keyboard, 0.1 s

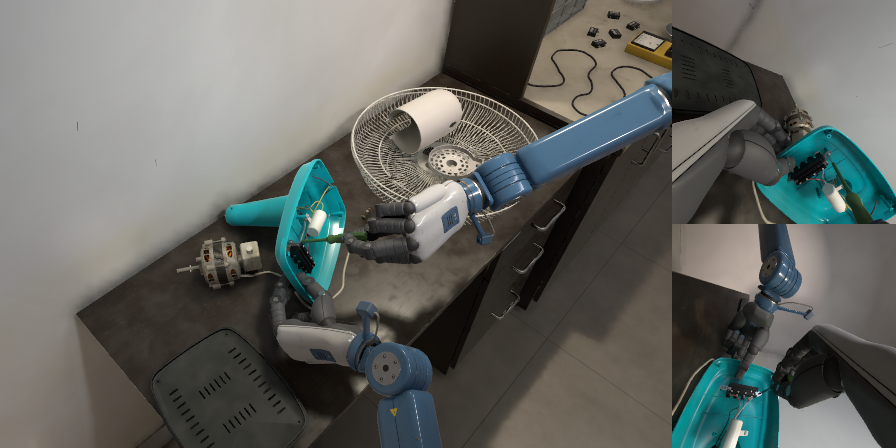R 49 716 592, -92 34 18, -28 -26 -92, 0, tips 22 54 176, 32 69 176, 9 82 178, -14 61 79, -31 60 72. L -61 821 570, -21 18 96, 91 -32 26, 2, tips 23 -56 175, 33 -80 178, 9 -78 177, -14 -61 79, -31 -59 73. Camera 1636, 1 75 66, 100 -2 0

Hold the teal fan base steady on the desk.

R> a1 s1 k6 e2 j1 L> x2
